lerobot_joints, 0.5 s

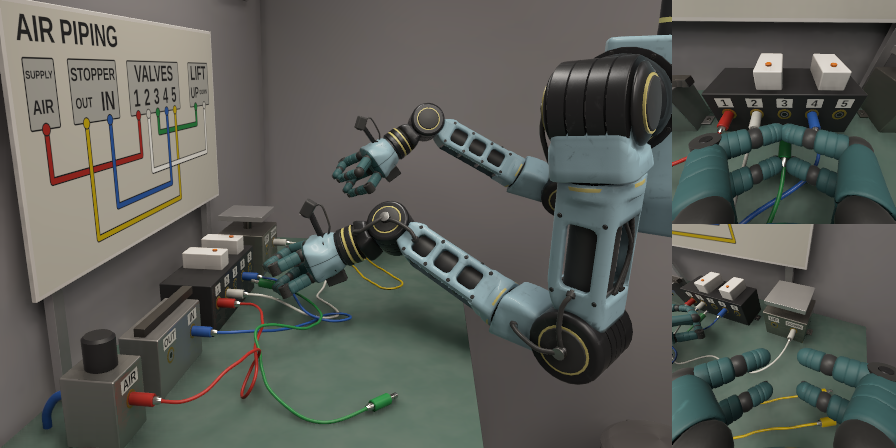R joints 42 9 -28 86 49 -67 68, 624 12 153, 48 66 -57, 81 -59 0, 22, tips 19 -19 109, 19 19 109, -19 19 109, -19 -19 109. L joints -5 -7 -7 114 -48 -56 132, 543 282 58, 77 48 -41, 53 -85 0, 0, tips 19 4 110, 19 -6 110, -19 -9 111, -19 10 110. Torso joints 706. Base. Camera -128 888 380, 63 -73 -25, -76 -65 0
{"right_j1.pos": 41.6, "right_j2.pos": 9.5, "right_j3.pos": -28.5, "right_j4.pos": 86.4, "right_j5.pos": 48.6, "right_j6.pos": -66.8, "right_j7.pos": 68.4, "right_grip.pos": 20, "right_thumb_x.pos": 18.6, "right_thumb_y.pos": -19.0, "right_thumb_z.pos": 108.9, "right_index_x.pos": 18.6, "right_index_y.pos": 19.2, "right_index_z.pos": 109.3, "right_middle_x.pos": -18.6, "right_middle_y.pos": 19.5, "right_middle_z.pos": 108.6, "right_ring_x.pos": -18.6, "right_ring_y.pos": -18.6, "right_ring_z.pos": 109.0, "left_j1.pos": -4.7, "left_j2.pos": -7.1, "left_j3.pos": -7.3, "left_j4.pos": 114.0, "left_j5.pos": -48.4, "left_j6.pos": -56.1, "left_j7.pos": 131.7, "left_grip.pos": 0, "left_thumb_x.pos": 18.6, "left_thumb_y.pos": 3.6, "left_thumb_z.pos": 109.7, "left_index_x.pos": 18.6, "left_index_y.pos": -6.2, "left_index_z.pos": 110.4, "left_middle_x.pos": -18.6, "left_middle_y.pos": -8.8, "left_middle_z.pos": 110.8, "left_ring_x.pos": -18.6, "left_ring_y.pos": 10.2, "left_ring_z.pos": 109.8, "t1.pos": 706.4, "forward.pos": 0.0, "left.pos": 0.0, "turn_left.pos": 0.0}

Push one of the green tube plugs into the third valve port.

{"right_j1.pos": 41.6, "right_j2.pos": 9.5, "right_j3.pos": -28.5, "right_j4.pos": 86.3, "right_j5.pos": 48.7, "right_j6.pos": -66.8, "right_j7.pos": 68.4, "right_grip.pos": 19, "right_thumb_x.pos": 18.6, "right_thumb_y.pos": -19.1, "right_thumb_z.pos": 109.0, "right_index_x.pos": 18.6, "right_index_y.pos": 19.2, "right_index_z.pos": 109.2, "right_middle_x.pos": -18.6, "right_middle_y.pos": 19.5, "right_middle_z.pos": 108.5, "right_ring_x.pos": -18.6, "right_ring_y.pos": -19.2, "right_ring_z.pos": 109.1, "left_j1.pos": -4.4, "left_j2.pos": -7.0, "left_j3.pos": -7.0, "left_j4.pos": 113.4, "left_j5.pos": -48.2, "left_j6.pos": -55.9, "left_j7.pos": 131.7, "left_grip.pos": 0, "left_thumb_x.pos": 18.6, "left_thumb_y.pos": -5.7, "left_thumb_z.pos": 102.2, "left_index_x.pos": 18.6, "left_index_y.pos": 8.4, "left_index_z.pos": 97.9, "left_middle_x.pos": -18.6, "left_middle_y.pos": 5.5, "left_middle_z.pos": 98.4, "left_ring_x.pos": -18.6, "left_ring_y.pos": -3.9, "left_ring_z.pos": 98.6, "t1.pos": 706.4, "forward.pos": 0.1, "left.pos": 0.1, "turn_left.pos": 0.0}
